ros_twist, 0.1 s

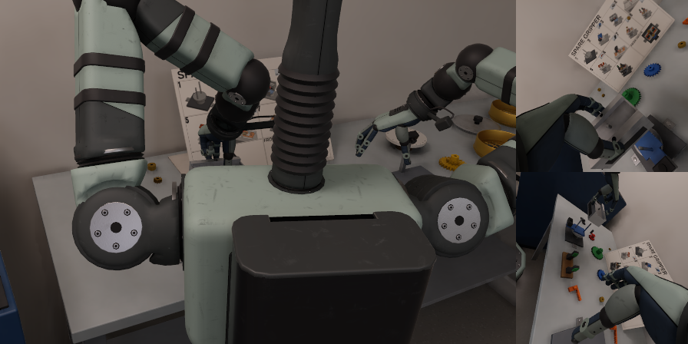R 431 -282 1018, 0 0 -100, 43 90 0, 81, tips 13 -10 103, 18 89 104, 3 90 105, -11 90 102. L 392 62 1022, 0 0 -100, -95 -30 0, 53, tips 13 -6 105, 20 -72 105, 5 -72 105, -9 -36 46. Base. Camera -471 136 1520, 85 -15 -51, -14 -99 6

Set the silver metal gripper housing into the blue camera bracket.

right_twist: {linear: {x: 0.000, y: 0.000, z: 0.000}, angular: {x: 0.00, y: 0.00, z: 0.00}}
right_gripper: {position: 0.081}
right_thumb: {thumb_x: 0.000, thumb_y: 0.000, thumb_z: 0.000}
right_index: {index_x: 0.000, index_y: 0.000, index_z: 0.000}
right_middle: {middle_x: 0.000, middle_y: 0.000, middle_z: 0.000}
right_ring: {ring_x: 0.000, ring_y: 0.000, ring_z: 0.000}
left_twist: {linear: {x: -0.014, y: 0.012, z: -0.024}, angular: {x: -0.24, y: -0.10, z: 0.05}}
left_gripper: {position: 0.038}
left_thumb: {thumb_x: 0.000, thumb_y: 0.000, thumb_z: 0.000}
left_index: {index_x: 0.000, index_y: 0.000, index_z: 0.000}
left_middle: {middle_x: 0.000, middle_y: 0.000, middle_z: 0.000}
left_ring: {ring_x: 0.000, ring_y: 0.000, ring_z: 0.000}
cmd_vel: {linear: {x: 0.000, y: 0.000}, angular: {z: 0.00}}
